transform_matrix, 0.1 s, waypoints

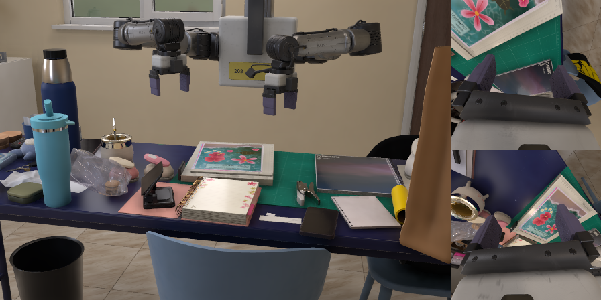R 600 -194 972, 0 0 -100, -77 63 0, 94. L 596 140 930, 0 0 -100, -86 51 0, 94. Camera 1995 238 1244, -94 -17 -31, -19 98 1
right matrix: -0.632 -0.775 -0.002 0.600 -0.775 0.632 0.001 -0.194 0.001 0.002 -1.000 0.972; gripper: 0.094
left matrix: -0.507 -0.862 -0.003 0.596 -0.862 0.507 0.003 0.140 -0.001 0.004 -1.000 0.930; gripper: 0.094

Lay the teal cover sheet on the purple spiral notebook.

right matrix: -0.535 -0.845 -0.002 0.602 -0.845 0.535 0.000 -0.200 0.001 0.001 -1.000 0.963
left matrix: -0.360 -0.933 -0.002 0.609 -0.933 0.360 -0.003 0.124 0.004 0.000 -1.000 0.919
